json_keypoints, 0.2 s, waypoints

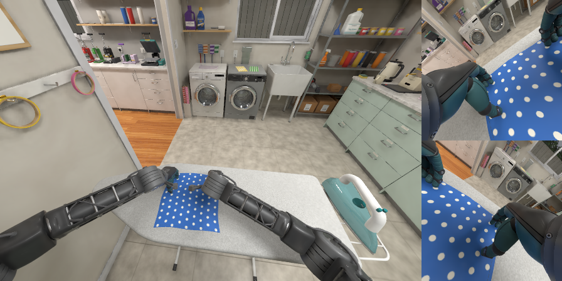R 601 -51 894, 1 0 -100, 98 -18 1, 64, tips 15 7 124, 21 86 126, 4 86 125, -12 87 122. L 638 135 894, 0 0 -100, -98 20 0, 63, tips 15 -7 124, 21 -86 125, 4 -86 125, -12 -86 121. Base. Head -6 41. Camera 244 -8 1506, 75 -7 -66, -10 -100 0
{"right": {"points": [600.5, -51.7, 1013.8, 560.1, -43.6, 893.5, 642.5, -59.1, 894.1], "thumb": [14.8, 6.9, 124.4], "index": [20.8, 85.8, 125.6], "middle": [3.9, 85.6, 124.8], "ring": [-12.4, 86.8, 121.7]}, "left": {"points": [637.5, 134.4, 1013.6, 597.0, 142.9, 893.5, 678.5, 126.2, 893.7], "thumb": [15.0, -7.4, 124.1], "index": [20.8, -85.8, 125.0], "middle": [3.6, -85.6, 124.6], "ring": [-12.3, -86.4, 121.2]}, "base": [0.0, 0.0, 0.000], "head": [-0.100, 0.721]}

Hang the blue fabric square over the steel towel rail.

{"right": {"points": [600.0, -51.8, 1008.1, 559.5, -43.9, 888.0, 641.0, -59.1, 888.1], "thumb": [14.9, 9.9, 124.4], "index": [20.8, 83.9, 125.6], "middle": [3.8, 84.1, 125.8], "ring": [-12.4, 84.2, 121.7]}, "left": {"points": [637.0, 134.8, 1009.8, 596.4, 143.3, 889.8, 677.6, 126.7, 889.8], "thumb": [15.0, -10.4, 124.5], "index": [20.8, -83.6, 125.9], "middle": [4.2, -84.0, 125.5], "ring": [-12.3, -84.0, 121.2]}, "base": [-0.1, -0.3, 0.000], "head": [-0.102, 0.721]}
